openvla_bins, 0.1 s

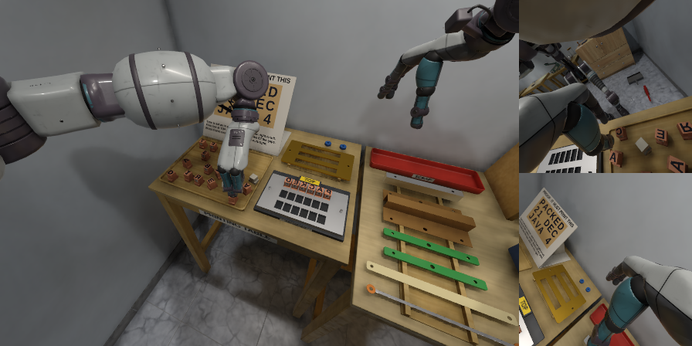R 343 -165 489, 0 70 72, -5 -72 70, 119, tips 21 -14 152, 30 130 154, 6 130 155. L -62 31 542, 1 70 71, 13 -71 69, 13, tips 21 -34 153, 23 -82 155, 8 -54 93. Base. Head -3 46. Camera 492, 0 -70 -72

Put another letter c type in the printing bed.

128 128 128 128 128 128 255 128 128 128 128 128 128 128 128 128 126 131 131 127 134 134 28 128 128 128 128 128 128 128 128 128 128 128 128 128 128
